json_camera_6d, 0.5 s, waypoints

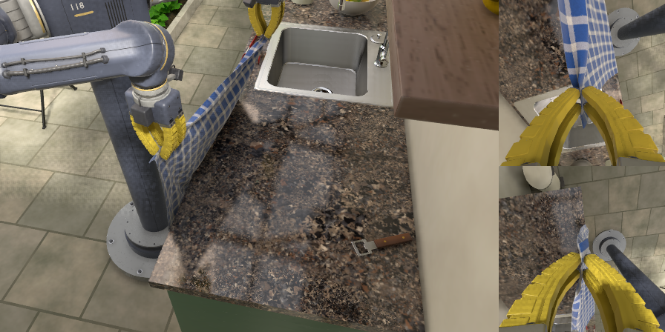R -180 -33 815, -1 68 73, -91 -32 28, 1. L 51 -399 1158, 2 69 72, -91 -29 31, 1. Camera 837, 0 -68 -73
{"right": {"position": [-0.180, -0.033, 0.815], "rotation": [-0.424, 0.661, -0.619, -0.906, -0.316, 0.284], "gripper": 0.001}, "left": {"position": [0.051, -0.399, 1.158], "rotation": [-0.422, 0.661, -0.621, -0.906, -0.291, 0.306], "gripper": 0.001}}

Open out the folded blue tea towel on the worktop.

{"right": {"position": [-0.103, -0.005, 0.871], "rotation": [-0.424, 0.663, -0.617, -0.906, -0.313, 0.285], "gripper": 0.000}, "left": {"position": [0.129, -0.375, 1.216], "rotation": [-0.421, 0.664, -0.618, -0.907, -0.305, 0.291], "gripper": 0.002}}
